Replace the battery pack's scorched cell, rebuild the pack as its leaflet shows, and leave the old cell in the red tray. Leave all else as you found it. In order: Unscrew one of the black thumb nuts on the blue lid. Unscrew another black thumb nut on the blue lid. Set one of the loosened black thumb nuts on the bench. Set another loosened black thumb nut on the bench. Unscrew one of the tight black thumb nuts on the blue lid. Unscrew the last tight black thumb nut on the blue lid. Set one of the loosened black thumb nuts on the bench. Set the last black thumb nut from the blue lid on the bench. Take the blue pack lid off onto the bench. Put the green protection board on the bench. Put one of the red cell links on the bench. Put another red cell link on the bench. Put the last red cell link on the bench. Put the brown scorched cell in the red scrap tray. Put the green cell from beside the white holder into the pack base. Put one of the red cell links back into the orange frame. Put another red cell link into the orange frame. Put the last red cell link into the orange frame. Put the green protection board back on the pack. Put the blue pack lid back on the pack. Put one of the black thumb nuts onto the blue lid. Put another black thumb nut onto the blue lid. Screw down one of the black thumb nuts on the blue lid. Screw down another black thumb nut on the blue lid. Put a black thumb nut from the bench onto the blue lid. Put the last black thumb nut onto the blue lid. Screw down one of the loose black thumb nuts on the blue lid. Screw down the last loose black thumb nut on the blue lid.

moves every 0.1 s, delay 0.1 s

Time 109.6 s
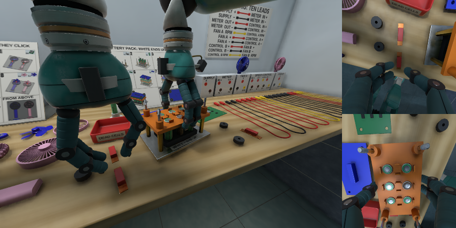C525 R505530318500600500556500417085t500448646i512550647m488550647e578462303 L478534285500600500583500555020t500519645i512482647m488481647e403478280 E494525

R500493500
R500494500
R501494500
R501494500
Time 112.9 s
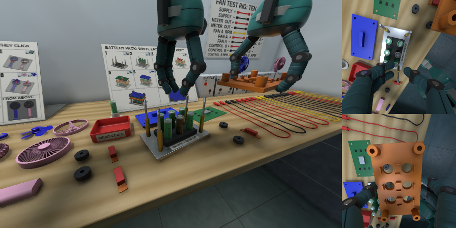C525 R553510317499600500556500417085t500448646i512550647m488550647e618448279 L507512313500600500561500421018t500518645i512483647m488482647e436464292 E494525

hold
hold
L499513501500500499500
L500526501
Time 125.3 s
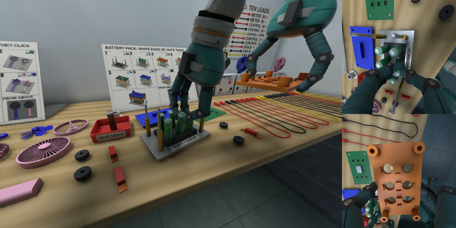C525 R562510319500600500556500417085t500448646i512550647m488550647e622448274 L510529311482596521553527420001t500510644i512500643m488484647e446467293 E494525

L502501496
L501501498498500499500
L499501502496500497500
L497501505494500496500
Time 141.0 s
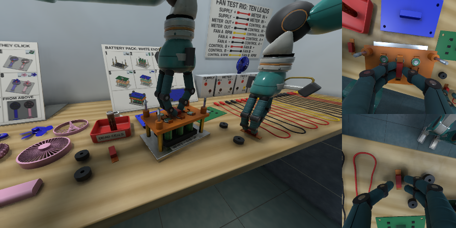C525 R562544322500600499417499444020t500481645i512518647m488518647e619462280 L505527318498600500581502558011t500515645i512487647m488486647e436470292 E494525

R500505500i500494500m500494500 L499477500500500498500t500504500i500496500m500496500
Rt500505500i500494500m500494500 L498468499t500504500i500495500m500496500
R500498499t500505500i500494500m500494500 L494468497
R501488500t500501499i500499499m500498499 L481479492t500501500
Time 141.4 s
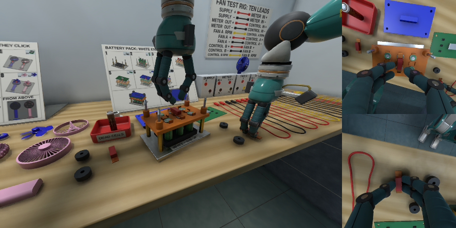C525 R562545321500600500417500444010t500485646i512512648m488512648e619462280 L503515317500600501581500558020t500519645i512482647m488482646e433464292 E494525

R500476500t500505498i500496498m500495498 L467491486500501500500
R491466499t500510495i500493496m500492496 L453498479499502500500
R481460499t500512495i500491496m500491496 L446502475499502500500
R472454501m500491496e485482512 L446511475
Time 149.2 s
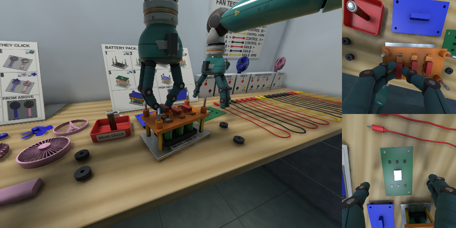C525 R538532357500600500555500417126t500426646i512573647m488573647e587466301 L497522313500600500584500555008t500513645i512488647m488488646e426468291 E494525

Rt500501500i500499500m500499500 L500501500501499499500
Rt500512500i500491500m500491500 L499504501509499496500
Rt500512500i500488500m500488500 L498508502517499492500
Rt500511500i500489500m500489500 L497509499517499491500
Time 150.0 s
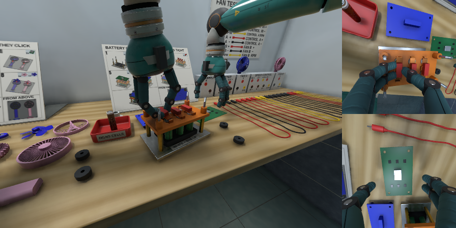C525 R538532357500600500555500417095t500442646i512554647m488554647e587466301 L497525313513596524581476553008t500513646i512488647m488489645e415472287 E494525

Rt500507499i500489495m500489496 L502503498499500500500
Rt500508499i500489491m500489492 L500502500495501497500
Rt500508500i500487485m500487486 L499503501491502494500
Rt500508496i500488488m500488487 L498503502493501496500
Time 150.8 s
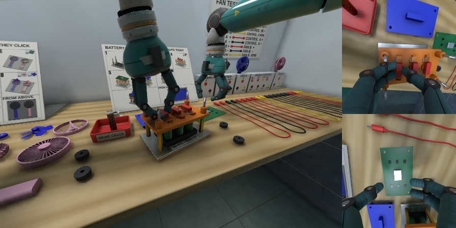C525 R538532357500600500555500417046t500462637i512525631m488526631e587466301 L496526312518597514581477555008t500513646i512488647m488488646e414474287 E494525

Rt500508494 L502501503489500516500
Rt500506499i500499500 L503501503491500514500
Rt500505500m500499500 L502501502494500509500
hold
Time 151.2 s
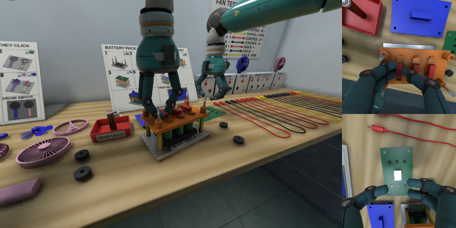C525 R538532357500600500555500417033t500473629i512523631m488523630e586466301 L497526313500600502583499556008t500513645i512488647m488488646e426470291 E494525

Rt500503500
L500502501500500501500
hold
hold
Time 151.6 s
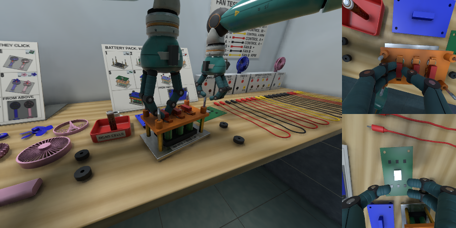C525 R538532357500600500555500417029t500476629i512523631m488523630e587466301 L497526313497600500583502556008t500513645i512488647m488488646e427470291 E494525

L500500500
hold
hold
hold
R501510501 Lt500490496i500508497m500507498
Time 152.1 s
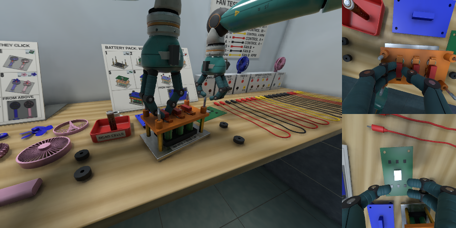C525 R538532356500600500555500417029t500477629i512523631m488523630e587466301 L497526313497600500583502556008t500513645i512488647m488488646e427470291 E494525

R501521503500501500500 Lt500496498i500504499m500503499
R500529502 Lt500501500i500499500m500499500
R499530501 L500499501t500502500i500498500m500498500
R499529500 L499490500500500499500t500503500i500497500m500497500
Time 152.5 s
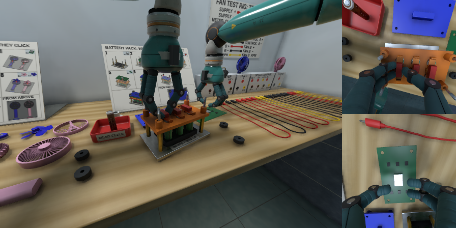C525 R538543357500600500555500416029t500477629i512523631m488523630e585471301 L497526313497600500583502556011t500514646i512486647m488486647e427470291 E494525

R500523500t500503500i500496500m500496500 L499478499500500498500t500504500i500496500m500496500
R500513500t500504500i500495500m500495500 L498471499500500498500t500504500i500496500
Ri500495500m500495500 L495471499
Rt500503500i500495500m500495500 L485479498
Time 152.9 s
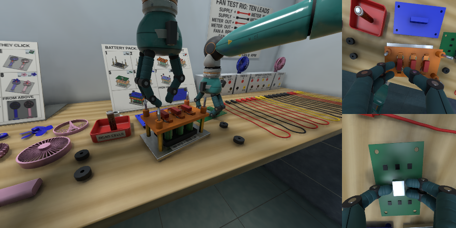C525 R538549357500600500555500416022t500480629i512519630m488518630e584475301 L496515313499600501583500556019t500519646i512482647m488482647e425464291 E494525

Rt500503500i500495500m500495500 L472489497m500499500
Rt500498500i500500501m500500501 L455498496
R500500500t500505497i500495498m500495498 L444503496
R500494501t500512493i500490495m500490495 L443509497
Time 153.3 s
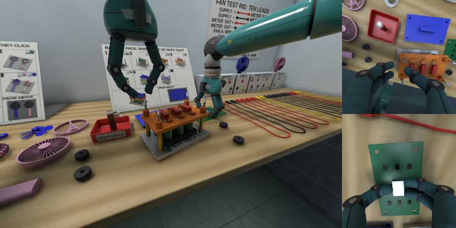C525 R538549357500600500555500416019t500480629i512516631m488516631e584475301 L478513311500600501583500556020t500519646i512482647m488482647e409463285 E494525

R500486501t500517489i500486492m500486492 L449515497
R500481501t500516490 L465518498
R501479499t500518490i500485492m500485492 L479518498
R499473498 L492512498
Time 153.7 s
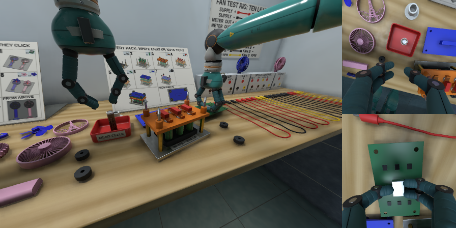C525 R538542357500600500555500416016t500482628i512515630m488515630e585471301 L462520310500600500583500556020t500519646i512482647m488482647e396467277 E494525

R497466497 L498504499
R492456493 L500500500500500500500
R487451487
R479457476
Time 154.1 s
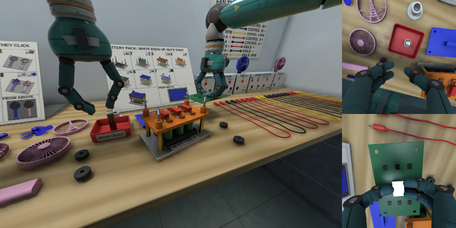C525 R535524354500600500554500416016t500482629i512515630m488515630e587462300 L462521310500600500583500556020t500519646i512482647m488482647e395467276 E494525

R472471465
R466485458499499500500
R463495457
R462500455
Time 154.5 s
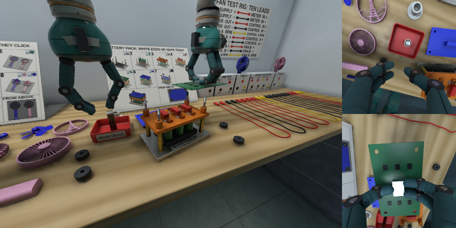C525 R521516337500600500555500417016t500482629i512515630m488515630e586458301 L462521310500600500583500556020t500519646i512482647m488482647e395467277 E494525

R462499456
R468498461e484495504
R475500470
R484505481
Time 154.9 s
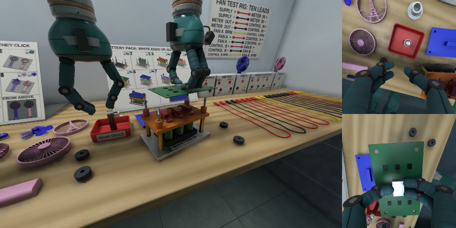C525 R507516321500600500555500417016t500482629i512515630m488515630e579456302 L462521310500600500583500556020t500519646i512482647m488482647e395467277 E494525

R491509490
R497507497
hold
hold
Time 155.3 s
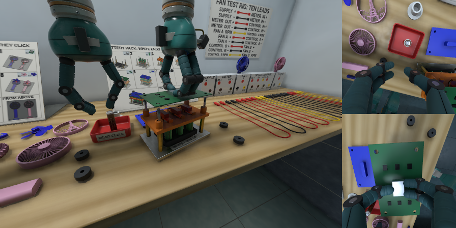C525 R505518318500600500555500417016t500482629i512515630m488515630e578458303 L462521310500600500583500556020t500519646i512482647m488482647e395467277 E494525

hold
R501501499
R501503499
R500505499499499499500
R500506499
R500507499
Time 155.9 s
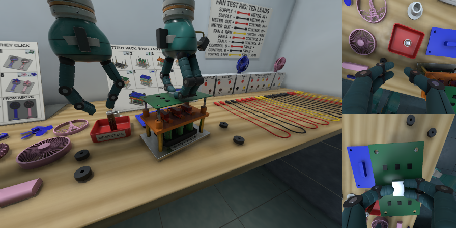C525 R505520318501600499556498417016t500482629i512515630m488515630e577459303 L462521310500600500583500556020t500519646i512482647m488482647e395467277 E494525

R500506500
R500506500
R500506500
R500506499
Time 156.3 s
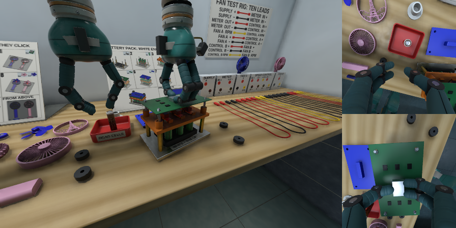C525 R505523318501600499556498417016t500482629i512515630m488515630e577460303 L462521310500600500583500556020t500519646i512482647m488482647e395467277 E494525

R500506499
R499506500
R500506500
R500505500
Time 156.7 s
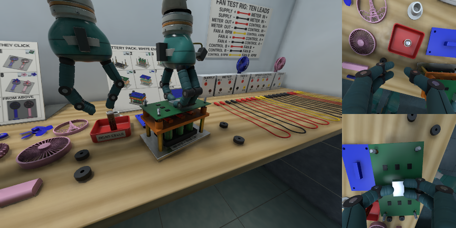C525 R505525318501600499556498417016t500482629i512515630m488515630e577462303 L462521310500600500583500556020t500519646i512482647m488482647e395467277 E494525

R500505499
R500505499
hold
R500500500
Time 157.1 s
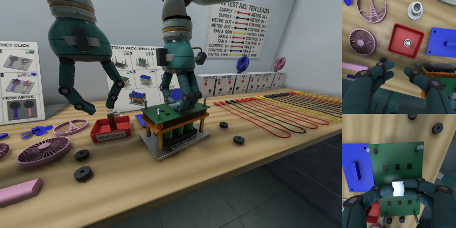C525 R505527318501600499556499417016t500482629i512515630m488515630e577463303 L462521310500600500583500556020t500519646i512482647m488482647e395467277 E494525

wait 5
Rt500511494i500489495m500489495
Rt500503499i500497499m500497499
Rt500499500i500501500m500501500
Rt500498500i500502500m500502500
Rt500497500i500503500m500503500
Rt500495500i500505500m500505500
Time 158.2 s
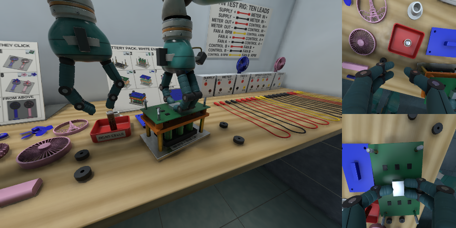C525 R505527318501600499556498417020t500480629i512517630m488517630e577462303 L462521310500600500583500556020t500519646i512482647m488482647e395467277 E494525

Ri500506500m500506500
Rt500496500i500504500m500504500
Rt500497501
Rm500501500
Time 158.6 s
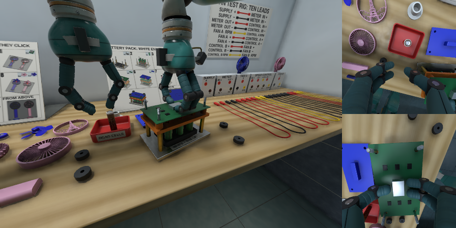C525 R505527318501600499556498417030t500475629i512522630m488522630e577462303 L462521310500600500583500556020t500519646i512482647m488482647e395467277 E494525

Rt500500501
hold
R500497500 L501497502500503500500t500506500i500495500m500495500
R500488499 L506490509500510500500
R499478499501500501500t500501500 L513483518500520500500m500495500
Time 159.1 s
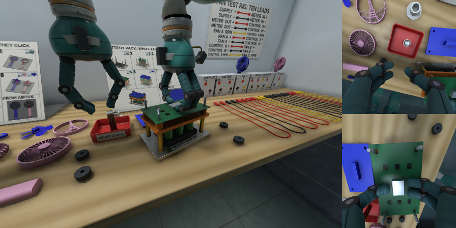C525 R505525317501600499556498417031t500475630i512523630m488523630e577461303 L463519312500600500586500551027t500523646i512479647m488478647e396466278 E494525

R500473500 L521482528500534500500
R504473501t500501500 L527485536500544500500
R509477502 L531492541500549500500
R513485502 L531501541500550500500
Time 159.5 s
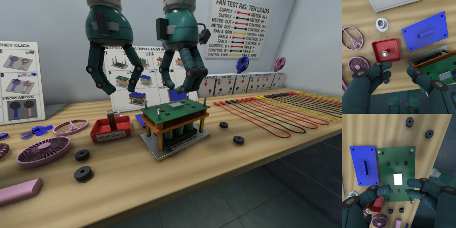C525 R506514318500600500556500417030t500476630i512523630m488523630e579456302 L473513326500600500600500494031t500525646i512477647m488476647e411464286 E494525

R516493501 L529512540501550500500
R515498501 L527522539501549500500
L523530535501543500500
R502500500 L519533529501536500500
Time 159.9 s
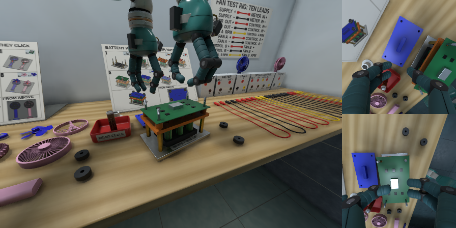C525 R512512318500600500556500417030t500476630i512523630m488523630e584455301 L485521342500600499573500431031t500525646i512477647m488476647e430467292 E494525

L514529521501526500500
L509521513501517500500
L504511505
R500500500 L501504501501502500500
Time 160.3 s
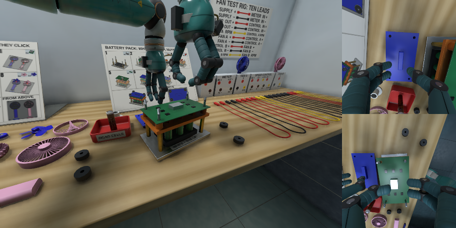C525 R512512318500600500556500417030t500476630i512523630m488523630e584455301 L489530348500600500551500414031t500525646i512477647m488476647e440471292 E494525

hold
hold
Rt500500501i500501501m500500501
Rt500492508i500508508m500508508
Rt500476516i500525516m500525516
